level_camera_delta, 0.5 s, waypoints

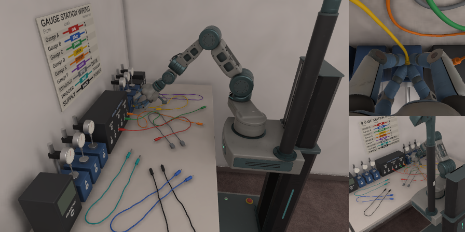R -217 649 1204, -74 67 9, -56 -53 -64, 7, tips 0 -17 156, 18 0 157, 0 9 153, -8 0 153. Base. Camera 1566, 0 52 85, 100 0 0

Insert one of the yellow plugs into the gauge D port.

R482498500500500501493t500524485i463501474m500474480r526500480 B500500500
